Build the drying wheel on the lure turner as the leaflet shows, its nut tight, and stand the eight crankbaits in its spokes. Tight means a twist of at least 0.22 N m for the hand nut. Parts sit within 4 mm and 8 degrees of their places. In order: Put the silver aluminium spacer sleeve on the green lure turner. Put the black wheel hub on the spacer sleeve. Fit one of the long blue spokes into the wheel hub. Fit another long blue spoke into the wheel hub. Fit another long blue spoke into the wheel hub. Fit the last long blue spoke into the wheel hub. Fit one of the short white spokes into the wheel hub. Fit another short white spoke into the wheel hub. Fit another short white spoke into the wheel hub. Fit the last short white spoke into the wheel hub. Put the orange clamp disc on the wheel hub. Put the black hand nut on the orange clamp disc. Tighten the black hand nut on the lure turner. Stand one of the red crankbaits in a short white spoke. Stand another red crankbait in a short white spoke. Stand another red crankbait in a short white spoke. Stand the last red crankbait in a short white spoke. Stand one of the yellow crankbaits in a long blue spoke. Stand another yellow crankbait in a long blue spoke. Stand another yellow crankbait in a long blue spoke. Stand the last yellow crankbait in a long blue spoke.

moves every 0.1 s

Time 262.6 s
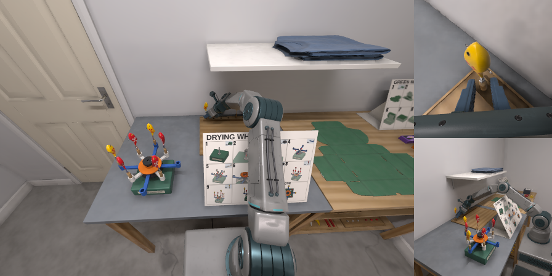C543 R498643451448573544564500577024e542565346

hold
R501500500500499500500
R500499500500499500483
hold
hold
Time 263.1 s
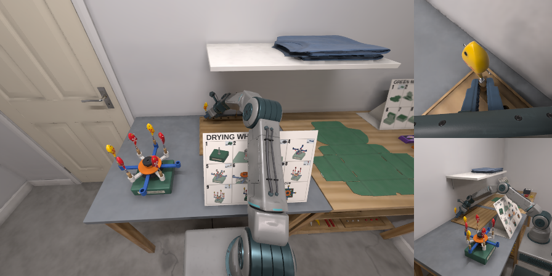C543 R498643452447573543564500577011e542566346

hold
R501499500
R501495500
R500489500
R500484499
R500483499
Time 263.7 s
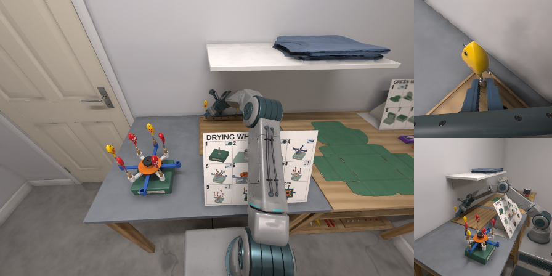C543 R498640452447573544564500577011e542564345

R500488500
hold
hold
hold
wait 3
R499501500
